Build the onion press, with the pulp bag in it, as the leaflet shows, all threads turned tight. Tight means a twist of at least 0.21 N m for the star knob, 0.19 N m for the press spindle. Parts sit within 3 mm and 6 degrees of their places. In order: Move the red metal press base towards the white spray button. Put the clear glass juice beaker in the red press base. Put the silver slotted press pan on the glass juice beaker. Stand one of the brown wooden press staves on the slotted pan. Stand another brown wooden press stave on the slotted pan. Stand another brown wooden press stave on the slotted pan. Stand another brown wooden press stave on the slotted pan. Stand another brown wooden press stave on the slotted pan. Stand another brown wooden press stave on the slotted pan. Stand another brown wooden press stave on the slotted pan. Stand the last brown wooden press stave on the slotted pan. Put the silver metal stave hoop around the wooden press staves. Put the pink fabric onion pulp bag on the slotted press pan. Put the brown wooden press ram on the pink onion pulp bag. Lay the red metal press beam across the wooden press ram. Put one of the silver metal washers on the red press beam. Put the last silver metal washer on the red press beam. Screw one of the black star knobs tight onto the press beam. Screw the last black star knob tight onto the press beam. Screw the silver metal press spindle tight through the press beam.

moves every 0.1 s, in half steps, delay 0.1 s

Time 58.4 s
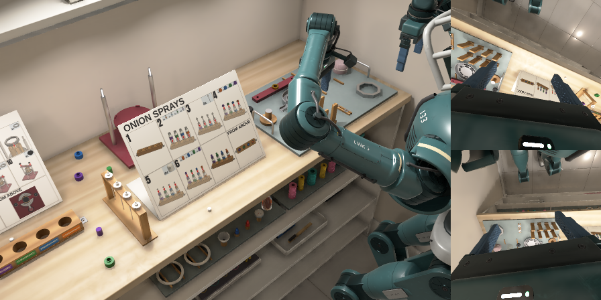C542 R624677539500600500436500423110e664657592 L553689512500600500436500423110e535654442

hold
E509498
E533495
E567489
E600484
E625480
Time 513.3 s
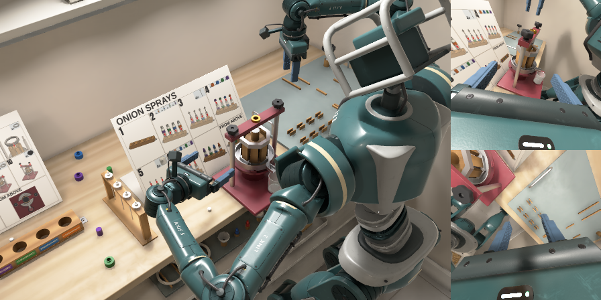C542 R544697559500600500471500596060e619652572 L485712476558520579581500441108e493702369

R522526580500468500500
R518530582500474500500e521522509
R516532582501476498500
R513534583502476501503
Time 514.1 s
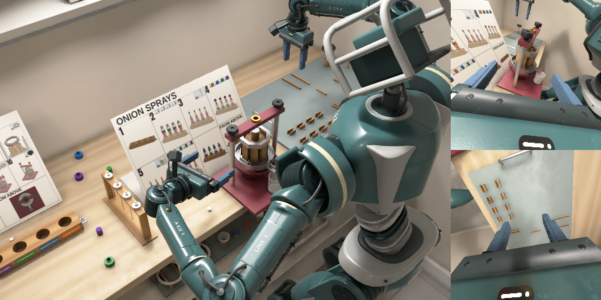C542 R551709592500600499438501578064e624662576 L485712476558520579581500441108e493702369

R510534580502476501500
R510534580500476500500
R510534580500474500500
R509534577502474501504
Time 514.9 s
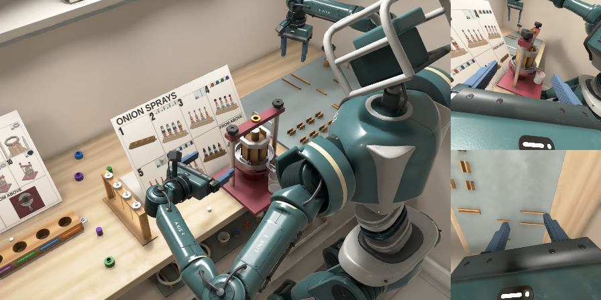C542 R555724626501600500414501551068e610672576 L485712476558520579581500441108e493702369

R502512530500492500500
R500504510
hold
hold
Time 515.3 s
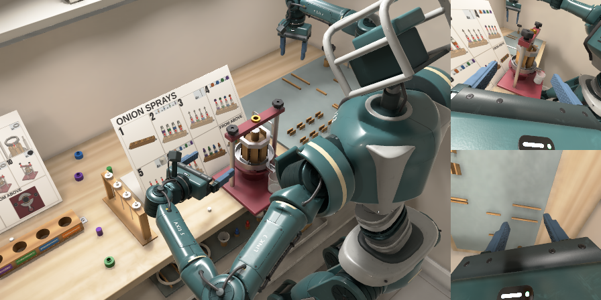C542 R555726632501600500412501547068e604674575 L485712476558520579581500441108e493702369

hold
L498500499
L497500497 B500499500
L495500496 B500497500
L494500495 B500496500
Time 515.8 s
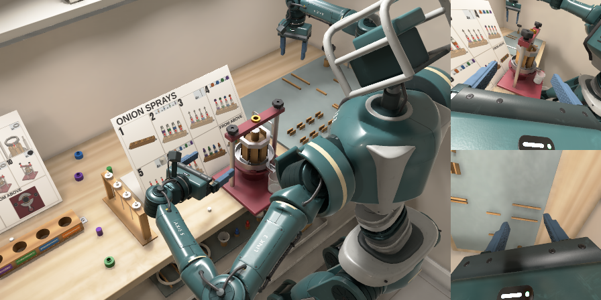C542 R555726632501600500412501547068e605674576 L485712476558520579581500441108e493702369

R500500500 L492500494 B500495500
L491500492 B500494500
L489500491 B500492500
L488500490 B500491500
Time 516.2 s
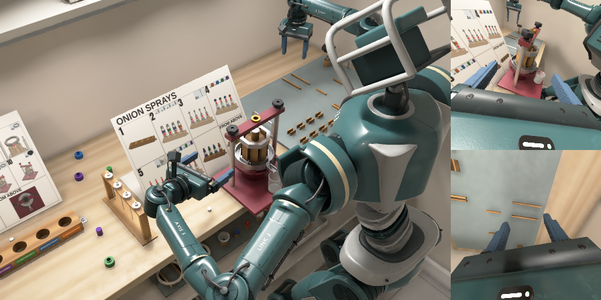C542 R557726633501600500412501547068e607674577 L485712476558520579581500441108e496702370

L486500489 B500490500
L483500486 B500490500
L481500485 B501489500
L481500485 B501488500
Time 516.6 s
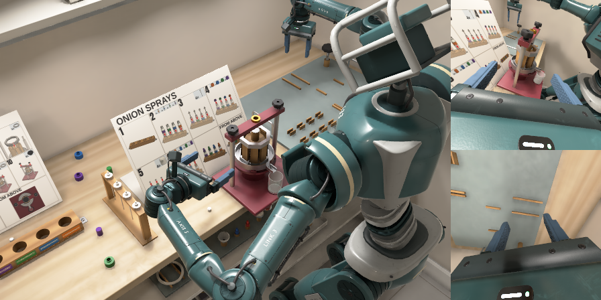C542 R560726636501600500412501547068e610674580 L485712476558520579581500441108e499702373

L481500485 B500487500
L481500482 B500486500
L480500481 B500485500
L477500481 B500484500
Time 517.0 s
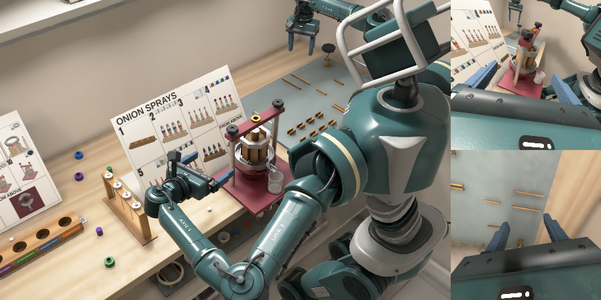C542 R565726640501600500412501547068e615674584 L485712476558520579581500441108e504702377

L474500481 B500484500
L475500480e497504503 B500484500
L476500478 B500484500
L474500479 B501483500
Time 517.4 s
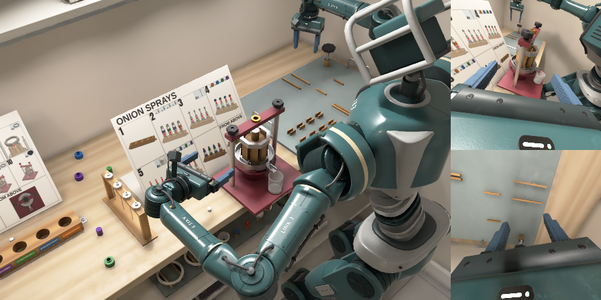C542 R570726644501600500412501547068e620674588 L485712476558520579581500441108e509702381

L474500479 B501482500
L474500479 B500482500
L474500479 B500482500
L475500477 B500483500
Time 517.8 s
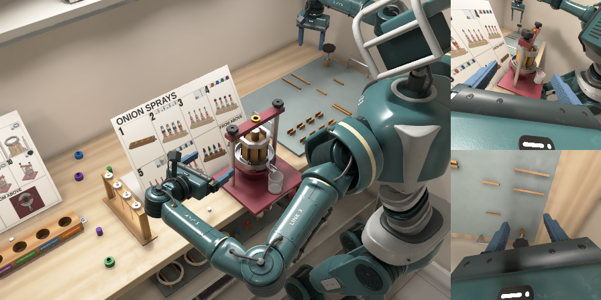C542 R576726649501600500412501547068e626674593 L485712476558520579581500441108e513701387

L474502479 B500483500
L474500479 B500483500
L474500479e492500506 B501483500
L475500480 B501483500
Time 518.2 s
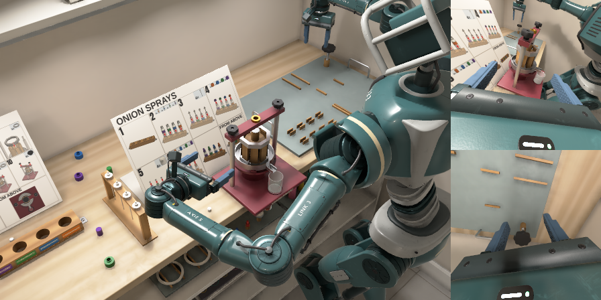C542 R581726654501600500412501547068e631674598 L485712476558520579581500441108e517700392

L475500480 B500483500
L475500480 B500484500
L477500481 B500485500
L477500481 B500485500
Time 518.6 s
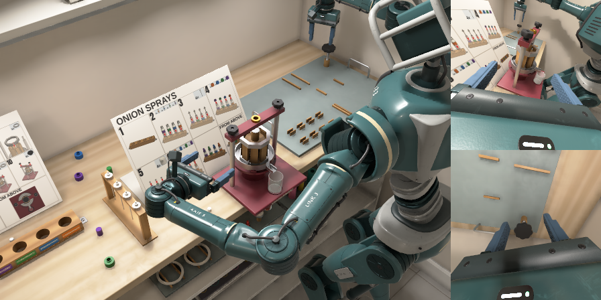C542 R587726658500600500412501547068e636674602 L485712476558520579581500441108e520698398

L478500482 B500485500
L483500483 B500486500
L481500485 B500487500
L481500485 B501489500
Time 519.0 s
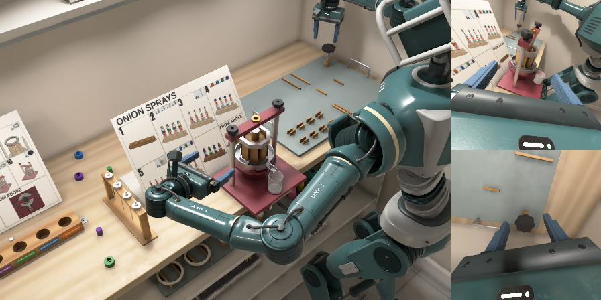C542 R591726662501600500412501547068e641674606 L486712476558520579581500441108e523697403

L483500486 B501490500
L484502487 B500490500
L486500489 B500491500
L490498490 B500492500
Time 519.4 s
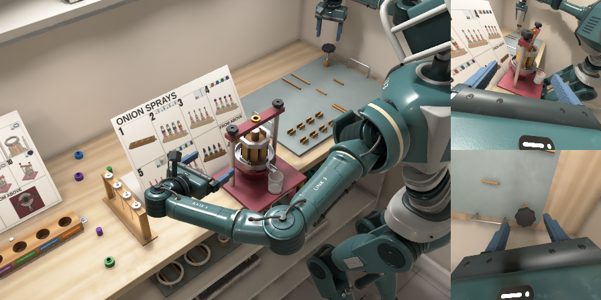C542 R594726665501600500412501547068e644674609 L485712476558520579581500441108e524695407

L491500492 B500493500
L492502494 B500494500
L494500495 B500496500
L495500496 B500497500
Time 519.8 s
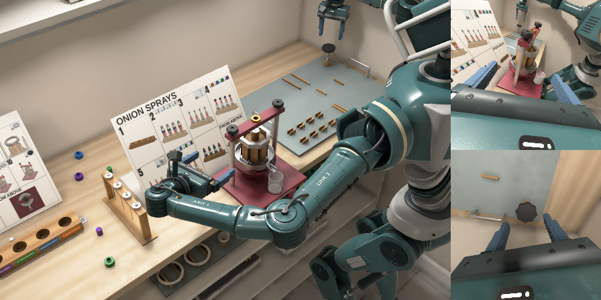C542 R597726667501600500412501547068e646674610 L486712476558520579581500441108e525694409

L495502496
hold
hold
hold
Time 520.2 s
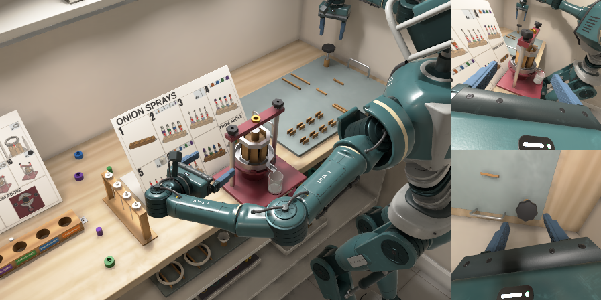C542 R597726667501600500412501547068e646674611 L486712476558520579581500441108e525693410

R500510500
R499520502500500500503
R497530500
R496532499500500500495
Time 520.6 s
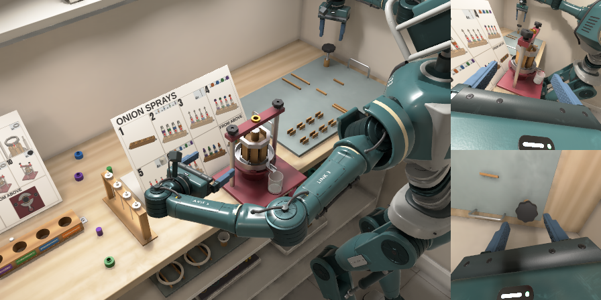C542 R597729667501600500412501547071e646676611 L486712476558520579581500441108e525693410

R497536500
R497540500502500501496
R497538500
R500536500500500500500
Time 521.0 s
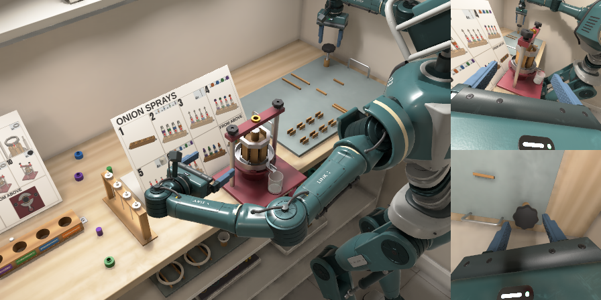C542 R596737667500600500412500547064e647679611 L486712476558520579581500441108e525693410

R500530500
R501526498
R501514498
R500504500
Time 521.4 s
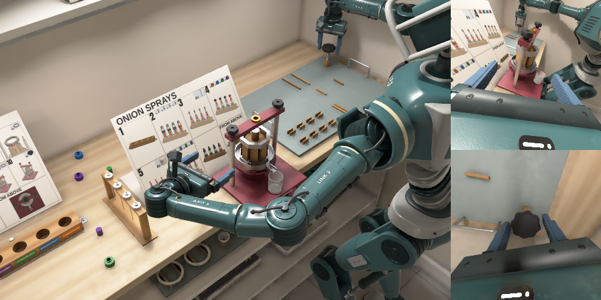C542 R596743667500600500412500547064e646682611 L486712476558520579581500441108e525693410

hold
hold
R500500500500500500493
hold
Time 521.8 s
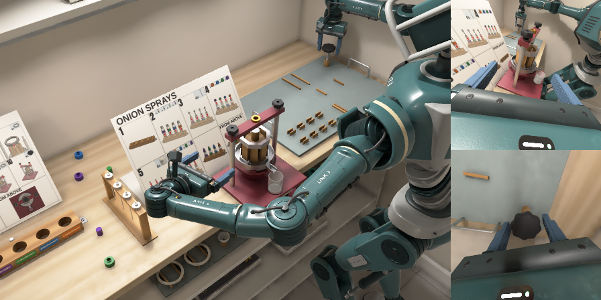C542 R596743667500600500412500547062e646682611 L486712476558520579581500441108e525693410

R500500500500500500493
hold
R500500500500500500493
hold
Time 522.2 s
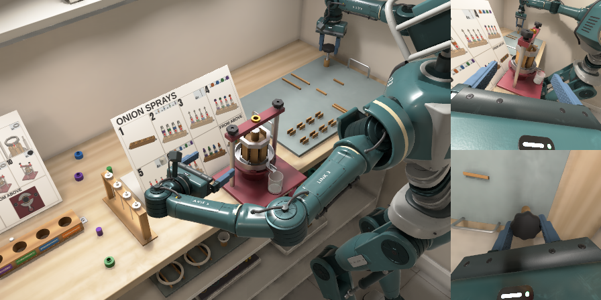C542 R596743667500600500412500547050e646682611 L486712476558520579581500441108e525693410

R500500500500500500493
R500500500500500500504
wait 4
R500496500
R500490500
R500482500
R500476500
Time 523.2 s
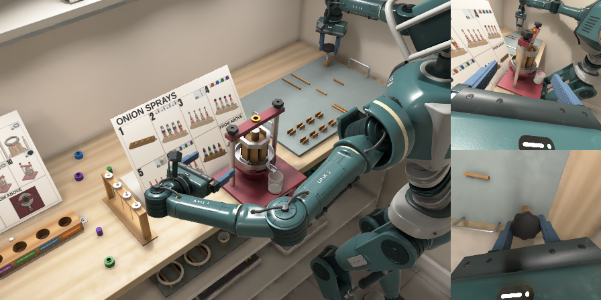C542 R596742667500600500412500547049e646681611 L486712476558520579581500441108e525693410

R500472500
R500472500
R500472500
R498472499
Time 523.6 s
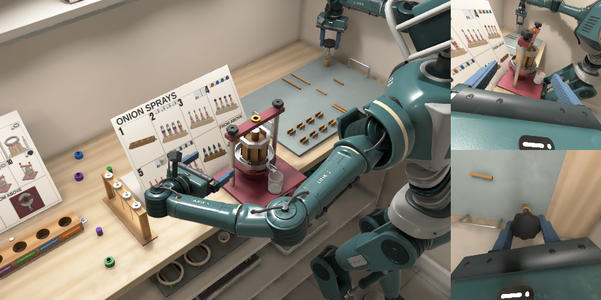C542 R596736667500600500412500547049e647678611 L486712476558520579581500441108e525693410

R498472499
R500472500
R500472500
R500476500
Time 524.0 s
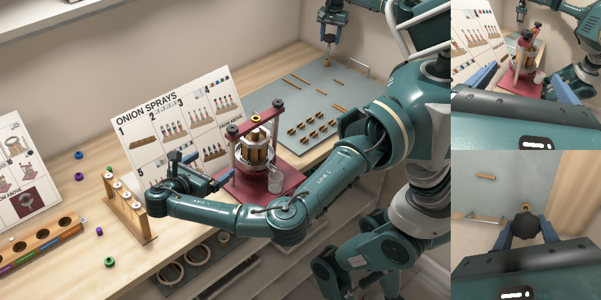C542 R596731667500600500412500547049e646676611 L486712476558520579581500441108e525693410

R500482500
R500486500
hold
hold
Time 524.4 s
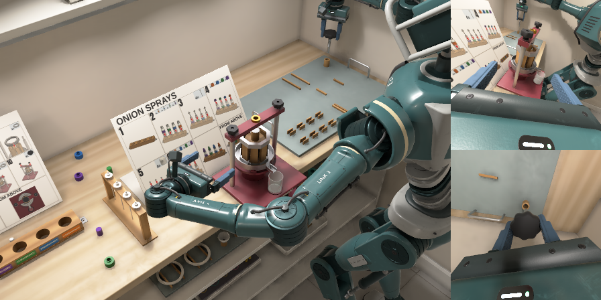C542 R596727667500600500412500547049e646674610 L486712476558520579581500441108e525693410

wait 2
L502500501
L503500503 B500502500
L505500504 B500503500
L505500504 B500504500
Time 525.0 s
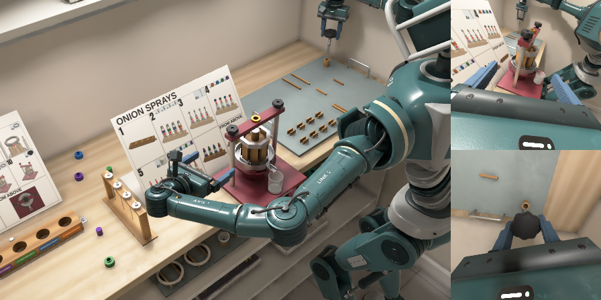C542 R596727667500600500412500547049e645674610 L486712476558521579581500441108e525694409

L508500506 B500505500
L511500509 B500506500
L511502509 B500507500
L512500510 B500509500
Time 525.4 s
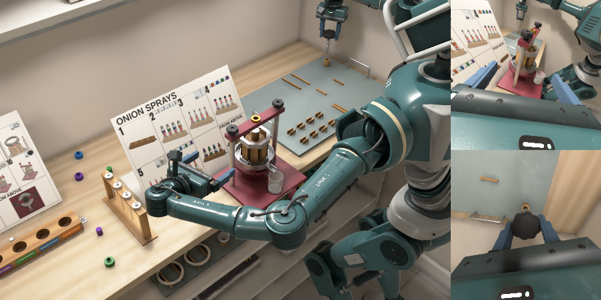C542 R594727665500600500412500547049e644674609 L486712477558521579581500441108e524694407

L514500511 B500510500
L516500513 B500511500
L517500514 B499511500
L519500515 B499512500
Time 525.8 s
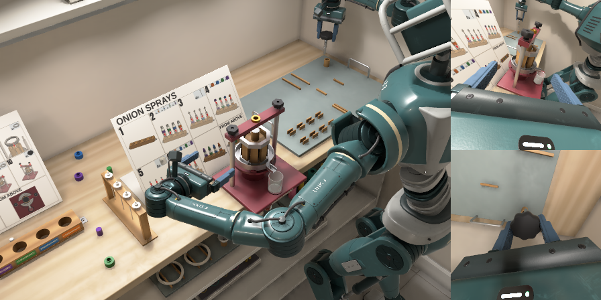C542 R591727662500600500412500547049e640674606 L486712476558520579581500441108e522696403

R500498500 L520500516 B500513500
L522500518 B500514500
L523500519 B500515500
L525500517 B500515500
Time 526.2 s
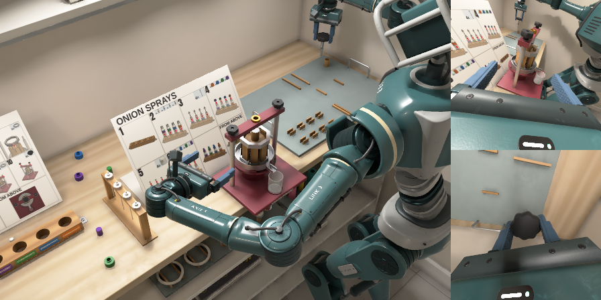C542 R586727659500600500412500547049e636674602 L486712477558521579581500441108e520697397

L523500519e509514495 B500516500
L524500522 B500516500
L525500520 B499517500
L526500521 B499517500
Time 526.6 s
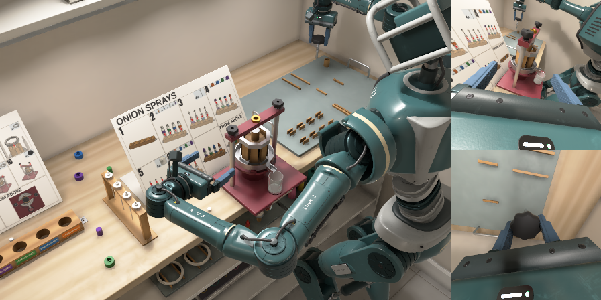C542 R581726655500600500412500547049e630675597 L486712477558520579581500441108e517699392

L526500521 B500517500
L526500521 B500517500
L525500523 B500518500
L526500521 B500518500
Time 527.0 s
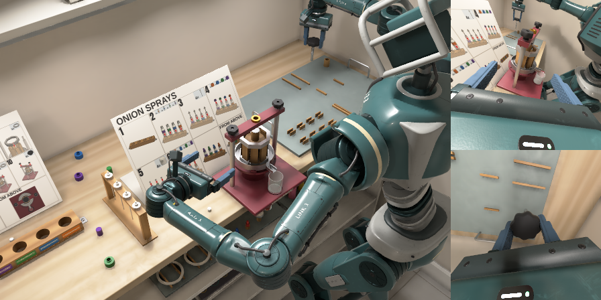C542 R576727650500600500412500547049e625675593 L486712477558521579581500441108e513700386

L528500520 B500518500
L526500521e506508499 B499517500
L526500521 B499517500
L525500520 B500517500
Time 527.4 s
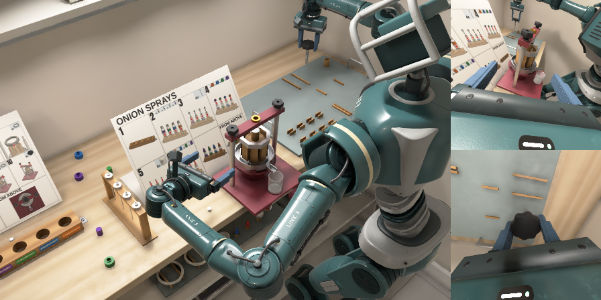C542 R570726645500600500412500547049e619674588 L486712476558520579581500441108e508701381

L525500520 B500517500
L522500520 B500516500
L525500520 B500515500
L523500519 B500514500
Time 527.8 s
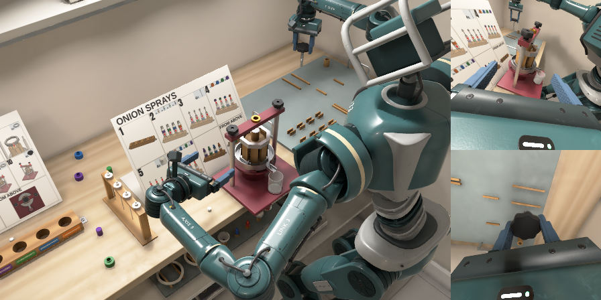C542 R565726640500600500412500547049e614674583 L486712476558520579581500441108e503701376

L522500518 B500514500
L520500516e502506501 B500514500
L519500515 B499513500
L517500514 B499512500
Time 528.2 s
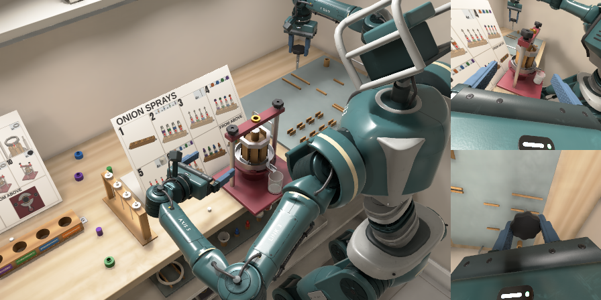C542 R560726637500600500412500547049e609674580 L486712476558520579581500441108e499701373

L518500512 B500510500
L516500513 B500510500
L511500512 B500509500
L511498509 B500508500
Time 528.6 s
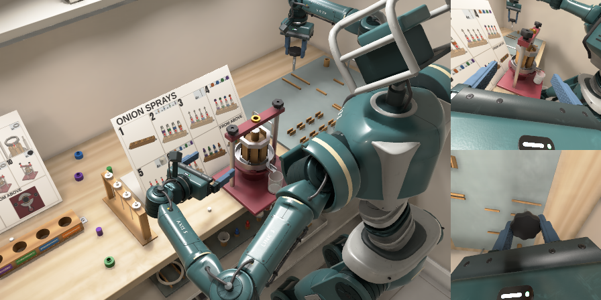C542 R557727634500600500412500547049e606674577 L486712476558521579581500441108e495701370

L509498508 B500506500
L509500508 B500505500
L506500505 B500504500
L505500504 B500503500
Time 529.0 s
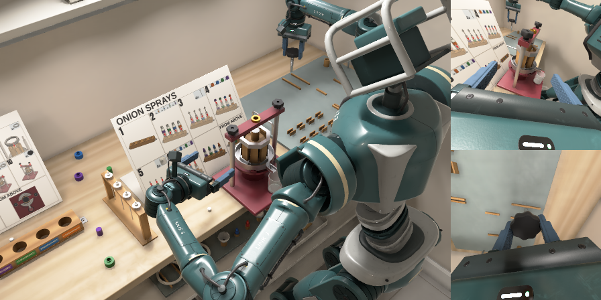C542 R555726632500600500412500547049e604674575 L486712476558520579581500441108e493700369

B500502500
hold
hold
hold
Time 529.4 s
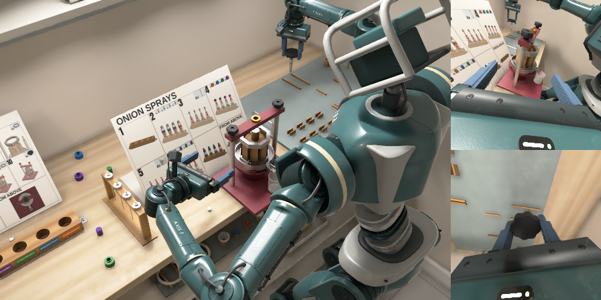C542 R554726632500600500412500547049e604674575 L485712476558520579581500441108e492700368

R497488482500494500500
R493478461500486500500
R491470444500480500500
R491468438500474500500
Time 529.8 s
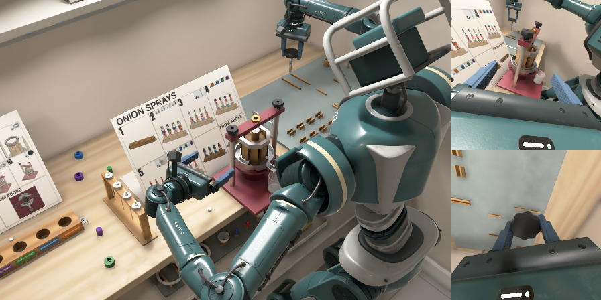C542 R553723625501600501408500539049e611671577 L485712476558520579581500441108e493700368

R487464433500470500500
R486462429500468500500
R484460425500468500500
R485458423500468500500
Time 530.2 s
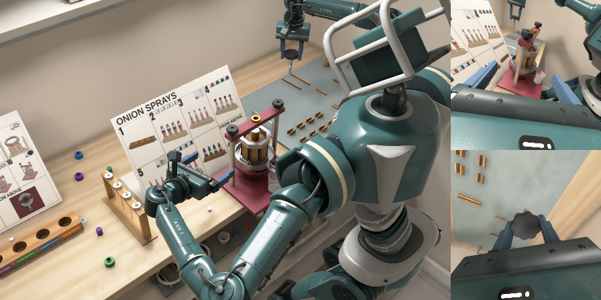C542 R551715610500600502402500518049e618667577 L485712476558520579581500441108e492700368

R485458423499466502500
R485456423499466502500
R484456425500468500500
R481458422500466500500
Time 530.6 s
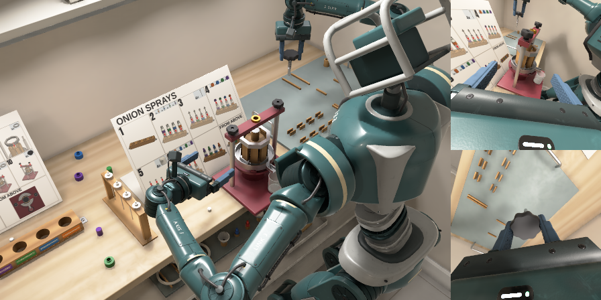C542 R548706594499600502400499494049e621663576 L485712476558520579581500441108e492700368

R481460422500466500500
R484460425502468501500
R484460428500468500500e488474490
R483462429500466500500
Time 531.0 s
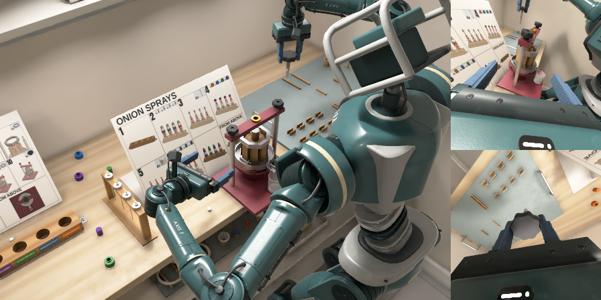C542 R544698578498600503405499470049e619659575 L485712476558520579581500441108e492700368

R480464430501466498500
R480464432501466498500
R479466437500466500500
R479466437500466500500
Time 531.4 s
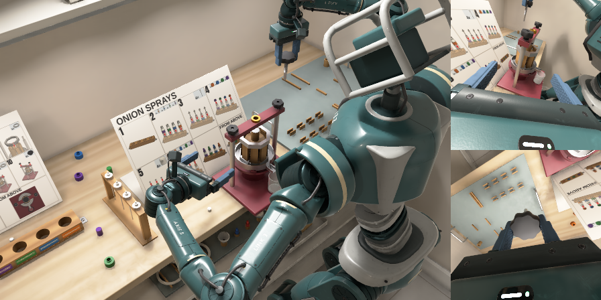C542 R540690563498600503415500447049e613654572 L485712476558520579581500441108e492700368

R479468437500468497500
R479468434498466499500e471466479
R479468437500466500500e475456474
R479468437500466500500
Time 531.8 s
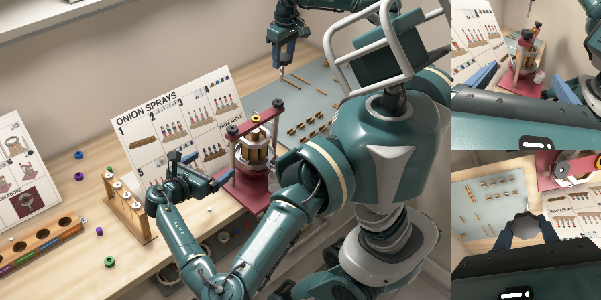C542 R536683550498600503431501427049e607647568 L485712476558520579581500441108e492700368

R479472437501468498500
R478474438500466500500
R478476441500466500500e469478472
R479480444500466500500e474466466
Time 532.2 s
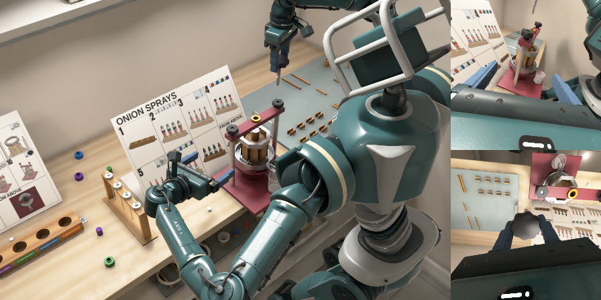C542 R531678537498600503451501413049e599643563 L485712476558520579581500441108e492700368

R478488448501466498500
R477494453500468500500
R477500455500466500500
R476502457500466500500
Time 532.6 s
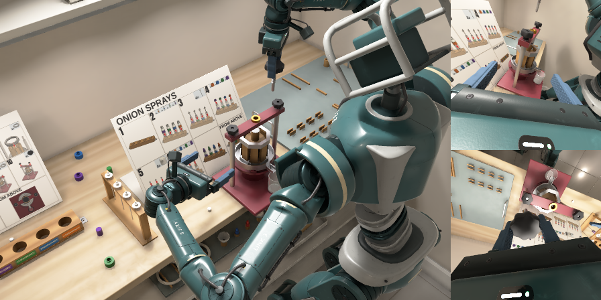C542 R527676527498600503474502403049e593640557 L485712476558520579581500441108e492700368

R474504459501466498500
R476504460501468498500e468498476
R476508463500468500500
R477512465500466500500
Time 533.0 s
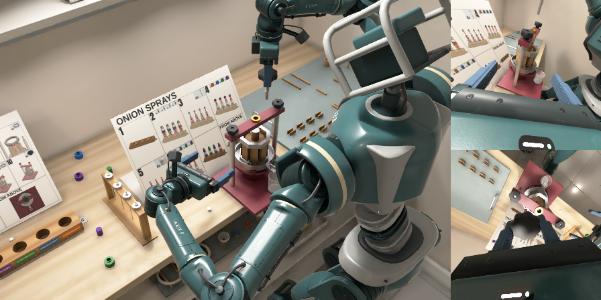C542 R521677518498600503498503400049e585641553 L485712476558520579581500441108e492700368

R477516468500468500500
R479520472500472500500
R479524478502478501500
R483524483500482500500
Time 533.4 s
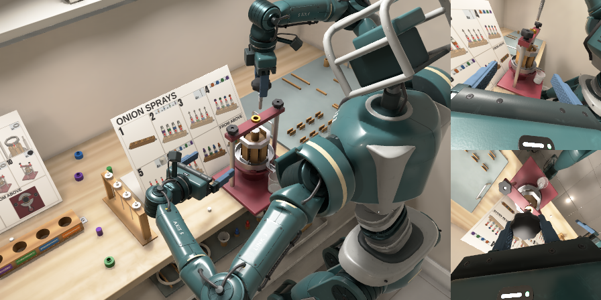C542 R517681512498600503519503402049e580643550 L485712476558520579581500441108e492700368

R489516491500490500500
R497506497
hold
hold
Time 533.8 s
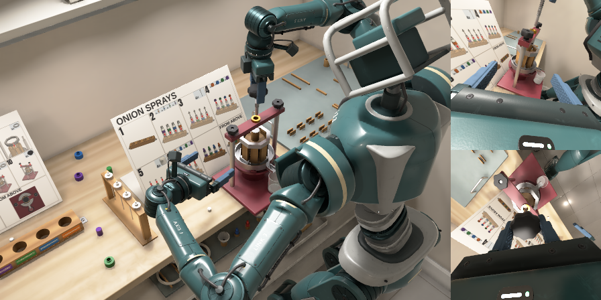C542 R515684511498600503524503403049e578645549 L485712476558520579581500441108e493700368

R500502500
R499504502
R499508502
R499510502
R499514502
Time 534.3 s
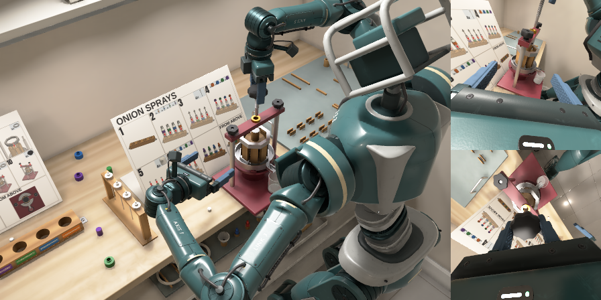C542 R515685511498600503524503403049e578645550 L485712476558520579581500441108e493700368

R500514500
R500516500
R499514502
R499514502
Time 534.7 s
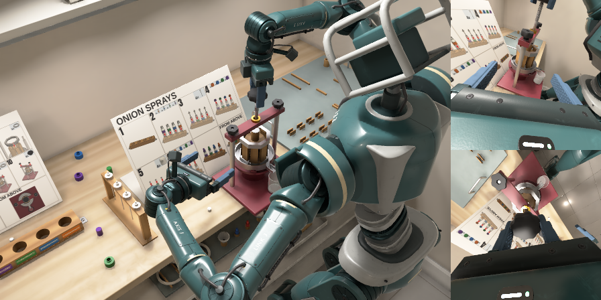C542 R515688511498600503524503403049e578647551 L485712476558520579581500441108e493700368

R500512500
R502510501
R500506500
hold
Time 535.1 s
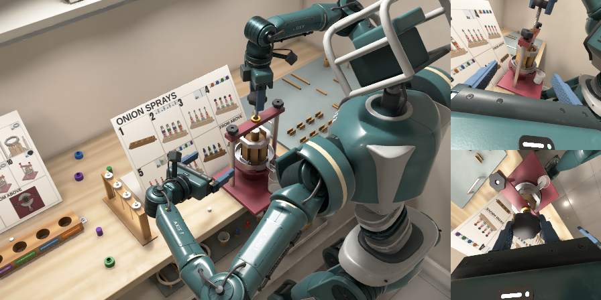C542 R515691512498600503523503403049e578648551 L485712476558520579581500441108e493700368

R500500500
hold
hold
R500502500
R500504500
